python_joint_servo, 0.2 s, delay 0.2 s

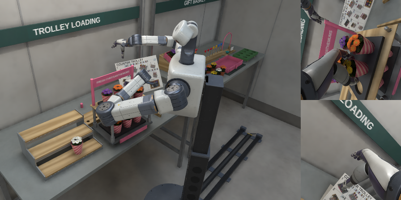R joints 87 82 -82 114 -145 69 -109, 579 -480 425, 37 -21 -91, 78 -45 43, 96, tips 15 -12 123, 21 106 124, 4 106 125, -13 107 122, -28 104 102. L joints 69 12 -82 129 33 -92 32, 384 -83 306, 39 17 -91, -40 91 -1, 62, tips 14 -8 124, 24 -84 126, 6 -86 125, -10 -43 56, -22 -42 51. Torso joints 877. Base. Camera 18 1227 1132, 14 -84 -53, -98 -20 6
right.servo_j([1.524, 1.427, -1.426, 1.993, -2.537, 1.200, -1.896])
right.gripper.move(0.096)
right.move_thumb(0.015, -0.012, 0.123)
right.move_index(0.021, 0.106, 0.124)
right.move_middle(0.004, 0.106, 0.125)
right.move_ring(-0.013, 0.107, 0.122)
right.move_little(-0.028, 0.104, 0.102)
left.servo_j([1.205, 0.212, -1.435, 2.256, 0.579, -1.607, 0.566])
left.gripper.move(0.062)
left.move_thumb(0.014, -0.008, 0.124)
left.move_index(0.024, -0.084, 0.126)
left.move_middle(0.006, -0.086, 0.125)
left.move_ring(-0.010, -0.043, 0.056)
left.move_little(-0.022, -0.042, 0.051)
torso.move(0.877)
base.move(0.000, 0.000, 0.000)

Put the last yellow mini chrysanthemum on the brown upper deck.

left.servo_j([1.206, 0.212, -1.433, 2.256, 0.582, -1.607, 0.565])
left.gripper.move(0.067)
left.move_thumb(0.014, -0.004, 0.125)
left.move_index(0.024, -0.087, 0.126)
left.move_middle(0.006, -0.089, 0.126)
left.move_ring(-0.011, -0.042, 0.056)
